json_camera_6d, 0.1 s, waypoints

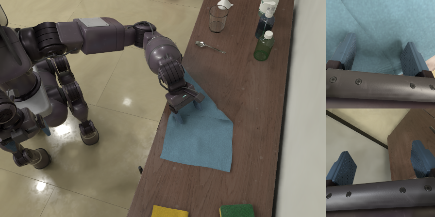R -401 85 833, 5 52 85, 88 -42 20, 94. L 92 15 1002, 37 77 52, -82 53 -22, 76. Camera 1691, -5 -52 -85
{"right": {"position": [-0.401, 0.085, 0.833], "rotation": [-0.464, -0.745, 0.479, 0.885, -0.421, 0.201], "gripper": 0.094}, "left": {"position": [0.092, 0.015, 1.002], "rotation": [0.445, 0.340, -0.828, -0.816, 0.535, -0.219], "gripper": 0.076}}

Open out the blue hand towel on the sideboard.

{"right": {"position": [-0.401, 0.085, 0.832], "rotation": [-0.464, -0.745, 0.479, 0.885, -0.421, 0.201], "gripper": 0.094}, "left": {"position": [0.103, 0.011, 1.011], "rotation": [0.436, 0.350, -0.829, -0.819, 0.537, -0.203], "gripper": 0.089}}
